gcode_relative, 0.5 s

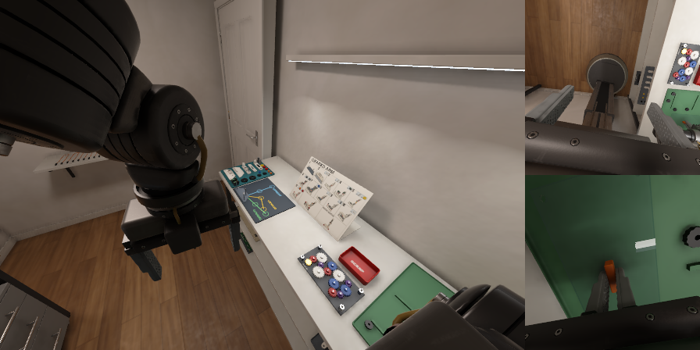R -21 -661 24, 0 0 -100, 99 14 0, 12. L 316 -1 537, 0 0 -100, 0 -100 0, 110. Base. Head -23 34. Camera 132 -34 799, 76 -32 -57, -39 -92 0

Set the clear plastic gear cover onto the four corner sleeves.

T1 G91 G1 X0.6 Y0.7 Z17.1 A0.0 B0.0 C0.0 S0.0
